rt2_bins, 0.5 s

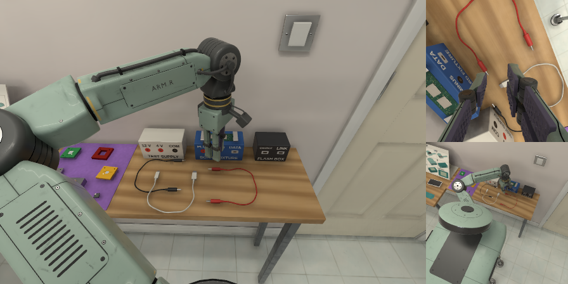R 639 -10 140, 0 0 -100, -85 53 0, 28. Base. Head 0 41. Camera 240 0 518, 75 0 -66, 0 -100 0

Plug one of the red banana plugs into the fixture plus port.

0 148 122 106 128 128 190 196 128 128 128 128 128
